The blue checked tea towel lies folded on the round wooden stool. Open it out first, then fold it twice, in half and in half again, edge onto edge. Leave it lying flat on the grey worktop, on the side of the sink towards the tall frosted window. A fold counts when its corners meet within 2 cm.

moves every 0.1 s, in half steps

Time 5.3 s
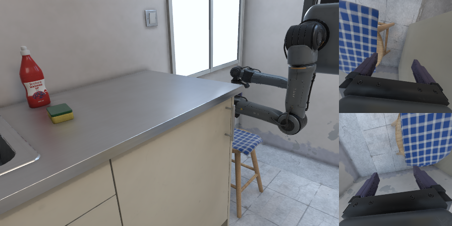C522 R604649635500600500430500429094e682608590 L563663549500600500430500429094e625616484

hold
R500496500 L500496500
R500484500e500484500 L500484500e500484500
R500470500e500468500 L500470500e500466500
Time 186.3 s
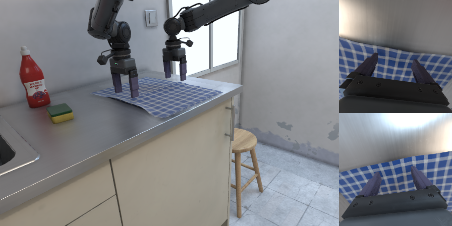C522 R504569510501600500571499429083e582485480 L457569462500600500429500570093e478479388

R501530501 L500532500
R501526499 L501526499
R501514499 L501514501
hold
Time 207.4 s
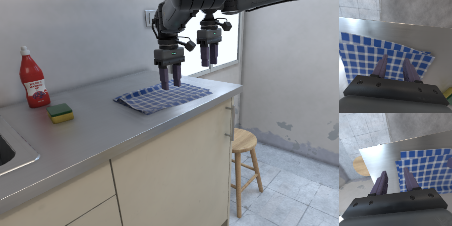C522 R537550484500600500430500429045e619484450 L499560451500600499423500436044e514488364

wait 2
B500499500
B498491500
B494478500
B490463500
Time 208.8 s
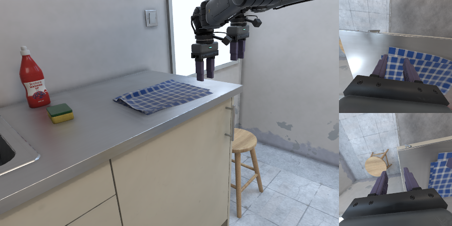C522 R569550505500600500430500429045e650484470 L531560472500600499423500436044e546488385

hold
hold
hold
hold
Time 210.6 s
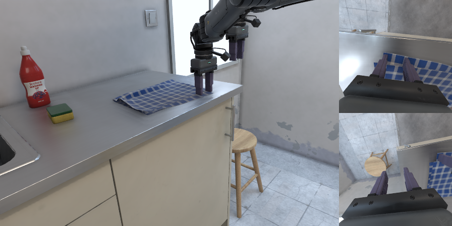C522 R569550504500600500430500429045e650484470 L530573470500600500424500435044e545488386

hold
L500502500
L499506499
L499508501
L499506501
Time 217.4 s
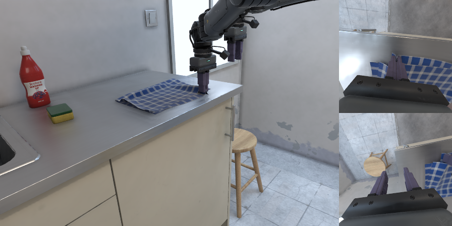C522 R565551502500600499430500429045e649485472 L529570470500600500424500435003e545488386

R441514468 L459442504500506497500
R442514467 L455454502500518500500
R447514468 L455470499499528501500
R447514468 L450478501500534500500
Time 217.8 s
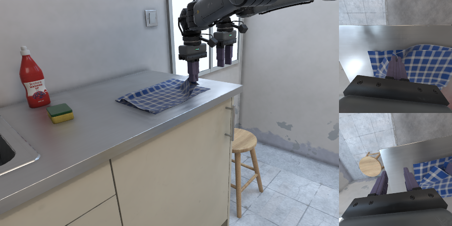C522 R553554495501600500430500429045e640487479 L519560471500600500416500445002e545488386

R441514468 L445478501500536500500
R438514465 L441478499500534500500
R437516464 L438478499500534500500
R438516462 L439480501500534500500
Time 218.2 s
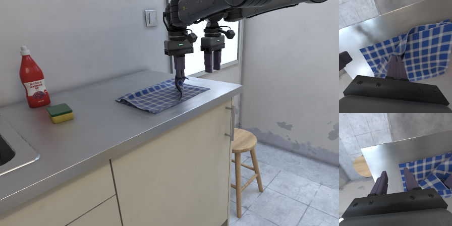C522 R540557488500600500430500429045e628488483 L506555471501600500405501470002e544488390

R442514467 L442480501500532500500
R455510474 L455484499500526500500
R468508481 L469488500500518500500
R485506490 L486496500
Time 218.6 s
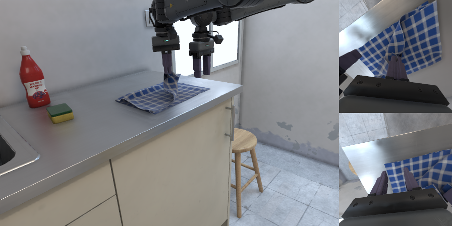C522 R529560482500600500430500429045e618488484 L496552471501600500401501489002e542488395

hold
hold
R501500499 L500500500
hold
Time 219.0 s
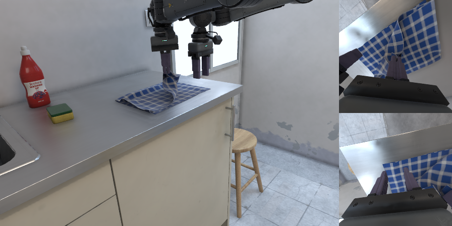C522 R529560481500600500430500429045e617488484 L495552471501600500401501490002e542488395

L500500500500502500500
hold
R501508501
R503522506501498501500
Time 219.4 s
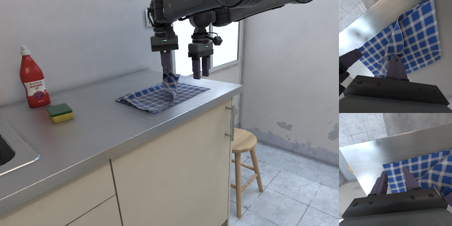C522 R529561482500600500430500429045e617488484 L495552471501600500400501490002e541488395

R506536509501494501500
R506546509
R504546507500496500500
R501536504
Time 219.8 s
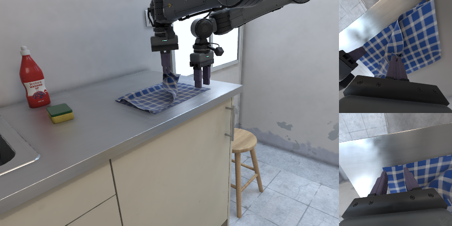C522 R530571483500600500433500426045e616488486 L495552471501600500400501490002e541488395

R500524503
hold
R500502500
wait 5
R499500499
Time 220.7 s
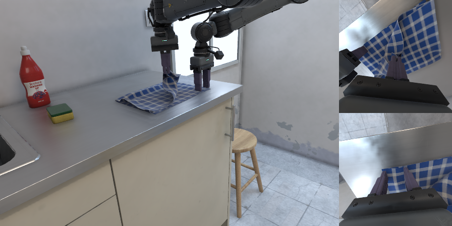C522 R530573484500600500433500426045e615487486 L495552471501600500400501490002e541488395

hold
hold
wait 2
R500504500
R500508500
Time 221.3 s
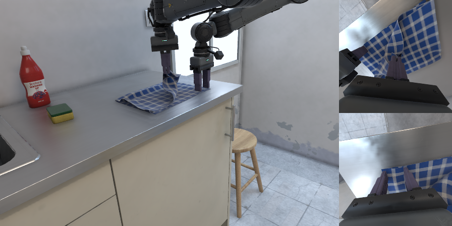C522 R530574483500600500433500426045e615487486 L495552471501600500400501490002e541488395

R500510500
R500510500
R500512500
hold
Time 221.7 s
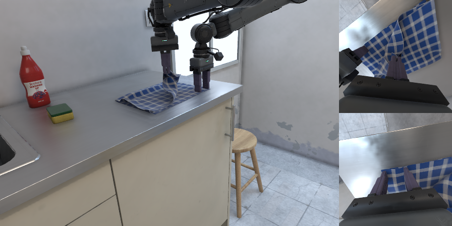C522 R530574483500600500433500426045e614487486 L495552471501600500400501490002e541488395

R503508500
hold
L500498500
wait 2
L500500500
R503508500500500500490
R503508500500500500490
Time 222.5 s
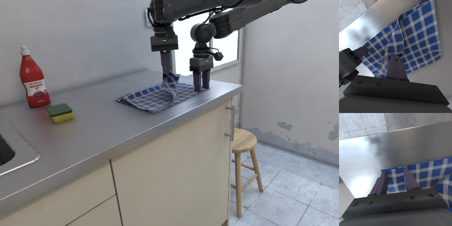C522 R529574484500600500433500426045e614487486 L495552471501600500400501490002e541488395

R503508500500500500490
R503508500501500499490
R503508500501500499490
R503508500500500500490
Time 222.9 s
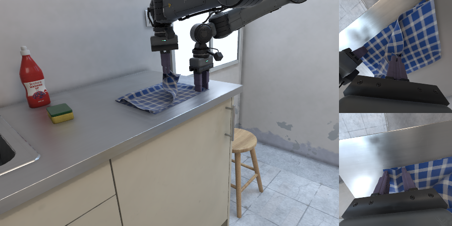C522 R529574484500600501433500426035e614487487 L495552471501600500400501490002e541488395

R504508499500500500490
hold
hold
R504508501500500500490
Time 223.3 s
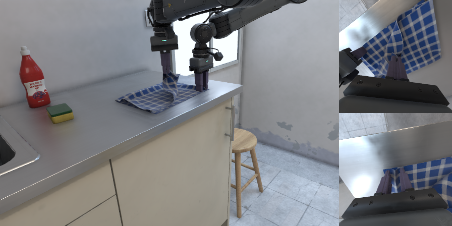C522 R529574483500600500433500426026e614487487 L495551471501600500400501490002e541488395

R504508501500500500490
R506508500500500500490
R504508499501500499492
R504508499501500499494
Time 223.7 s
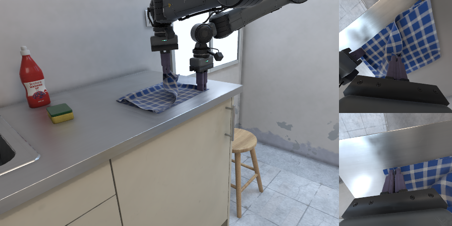C522 R529574484499600501433500426007e614487487 L495551471501600500400501490002e541488395

hold
hold
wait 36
R506484500499492499500 L504496490
R504460501499482499500 L506490480
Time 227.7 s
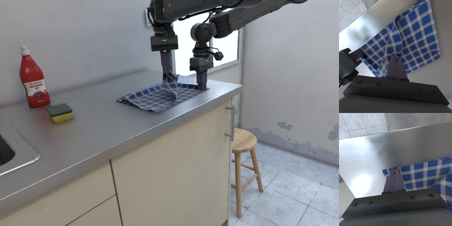C522 R530573484500600500435500424003e615487487 L495551470501600500400501490002e542488395

R501442504499476499500 L509488472
R498436510499472499500 L510488465
R498452513500468500500 L515490463
R498472516500468500500 L516496468
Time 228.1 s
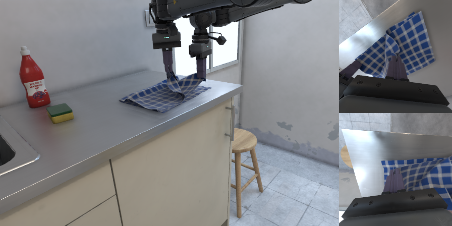C522 R530561485500600500452500412003e618488486 L498548463501600500400501490002e548488389

R500486517499466499500 L516500470
R498490513500464500500 L517502472
R497494511500464500500 L517502472500502500500
R498494513501464499500 L519504471
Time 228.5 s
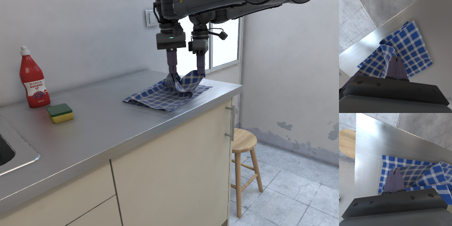C522 R529558488500600499477499403003e616488487 L502549457501600500400501491002e552488384

R498494513500464500500 L519504468
R500496514500464500500 L520504466
R498498516500464500500 L520504466500502500500
R497498517500464500500 L519504468
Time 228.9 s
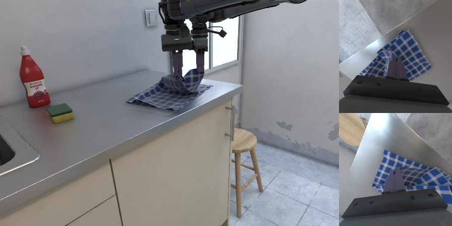C522 R529557492500600500505500400003e615487489 L506549449501600500400501492002e557486377

R497498517500464500500 L519504468
R498498516500464500500 L520502469
R500498517499464499500 L520504469499502501500
R498498518499464499500 L519504468
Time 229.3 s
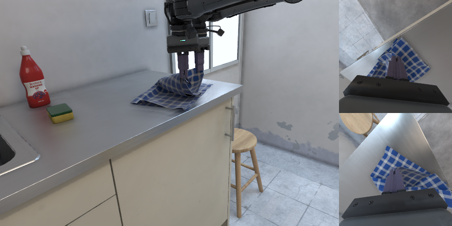C522 R529557495500600499533499406003e613487491 L511550442500600500400500492002e560484370

R497498517500464500500 L519504468
R498498518500464500500 L520504469
R498498518500464500500 L522504468
R497498517500464500500 L519502468500502500500
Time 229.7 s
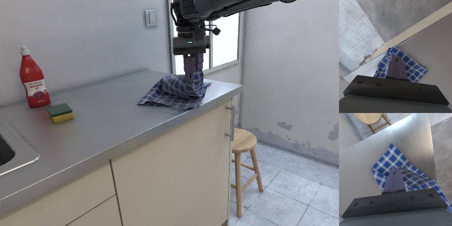C522 R528556499500600500558499418003e610486494 L515551435500600500400500493002e563481362

R500498517500464500500 L520504466
R498498518500464500500 L519504468
R497498517500464500500e486490528 L520504469
R497498517500464500500 L519504468500502500500
